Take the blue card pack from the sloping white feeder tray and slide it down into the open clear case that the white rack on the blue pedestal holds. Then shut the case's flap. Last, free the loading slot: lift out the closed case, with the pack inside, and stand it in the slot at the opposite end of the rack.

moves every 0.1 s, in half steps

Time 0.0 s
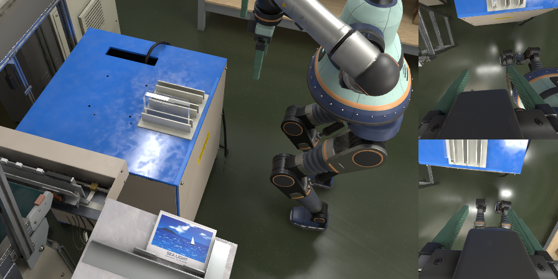C554 R537693516500600500527500596080e578663566 L542687448499600500527500596080e594648404

hold
L500500498
L495504490498498502500
L488508477496496502500
L482512461494492505500
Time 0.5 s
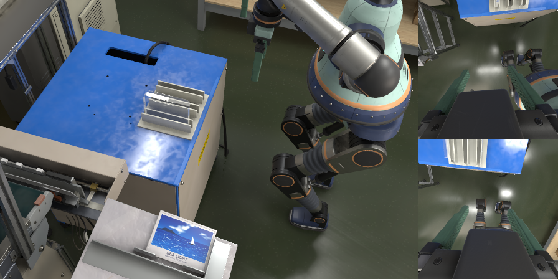C554 R537693516500600500527500596080e578663566 L541687446498600499526501597080e594649403

L477518446491490507500
L473524430487486509500
L470530418485484509500
L469536406483484508500
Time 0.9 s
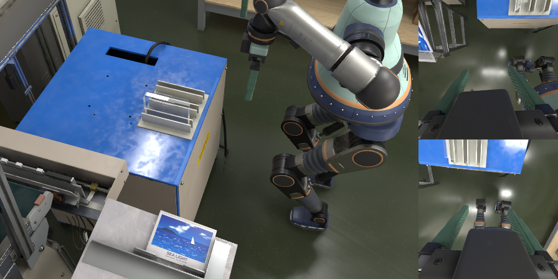C554 R537693516500600500527500596080e578663566 L536692433493599492517509598080e595654398

L470542396479482508500
L474548392477482508500e501548470
L475554386472482507500
L477558386470484507500e497558470
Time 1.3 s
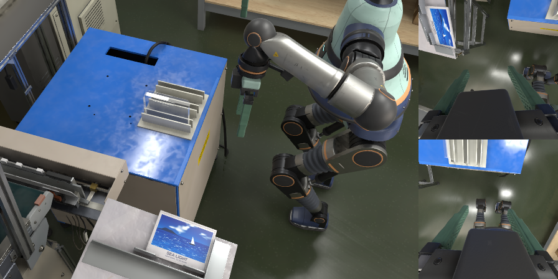C554 R537693516500600500527500596080e578663566 L529703408490596473501527596080e596664392

L480560391468486505500e495564472
L483564399468488503500e492566477
L483564407466490501500e490566481
L483560419464494501500e487566485
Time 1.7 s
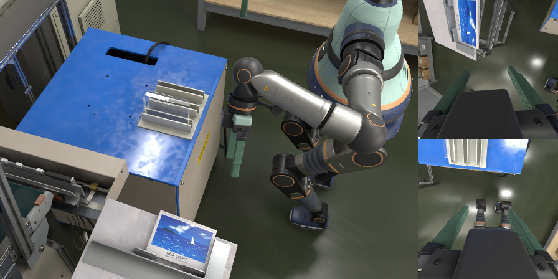C554 R537692516500600500527500596080e578663566 L526715388491588454493545589080e594678387

L482558431462498501500e483568490
L477550450464500503500e480566496
L473546464464504503500
L470540477464506503500
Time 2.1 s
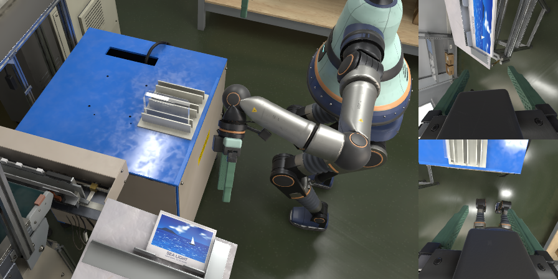C554 R537693516500600500527500596080e578663566 L521727375490573433490567574080e590692386

Re500498502 L467530491466508505500e474560506
L466526501468510505500
L461514512469512507500
L466512519472512507500
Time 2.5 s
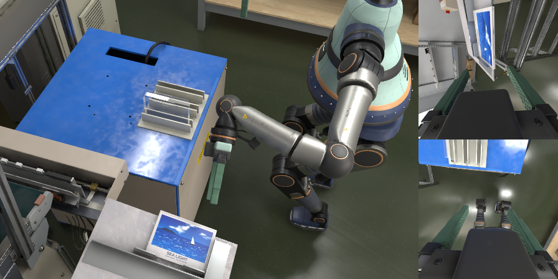C554 R537693516500600500527500596080e578663566 L513733374482552417492584554080e584704388

L468506523477512508500e481532512
L472502523481512508500
L474500524484510505500
L480498520486508505500
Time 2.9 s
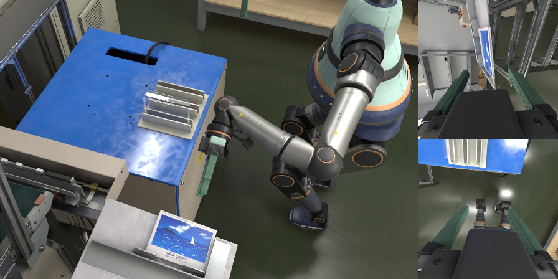C554 R537693516500600500527500596080e578663566 L507734379473538412492591542080e580711391

L485498515490506505500
L493500511
hold
L500500500
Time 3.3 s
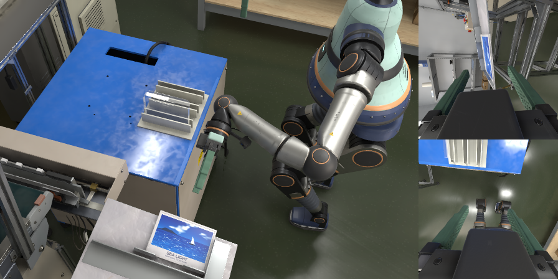C554 R537693516500600500527500596080e578663566 L505734382470534411491592538080e579713392

hold
hold
L498502498496500500460
L497504494494500503460
L497510492492498503460
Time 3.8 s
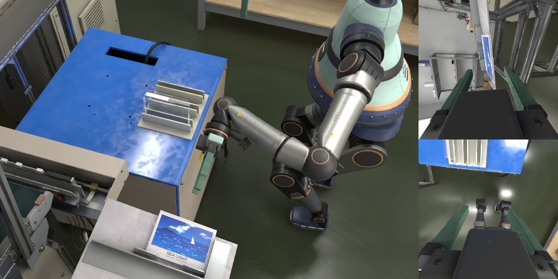C554 R537693516500600500527500596080e578663566 L504734381469531410490593535061e579713392

L497512488488498503463
L495516486484498505500
L496518482485496507500
L496522482484496505500
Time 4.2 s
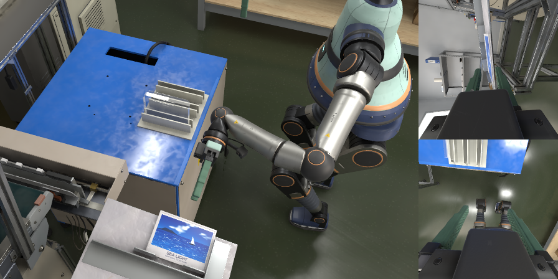C554 R537693516500600500527500596080e578663566 L503738378471520406485596525028e578716393

L494522482484498505500
L494518480484498505500
L496516478486498505500
L496514478490498503500
